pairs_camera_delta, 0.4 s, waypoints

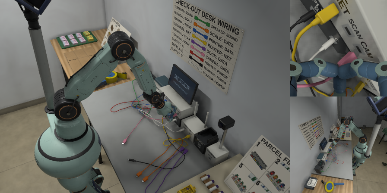R 161 118 1452, 51 48 71, 75 17 -64, 1, tips 0 -8 133, 6 4 130, -8 6 133. Base. Camera 1112, 0 -77 -63

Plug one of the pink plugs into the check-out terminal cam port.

position x=+8 y=-3 z=+3 grip=-1 thumb thumb_x=+0 thumb_y=+6 thumb_z=-4 index index_x=-3 index_y=-2 index_z=-2 middle middle_x=+7 middle_y=-6 middle_z=-5 | base forward=+0 left=+0 turn_left=+0.0
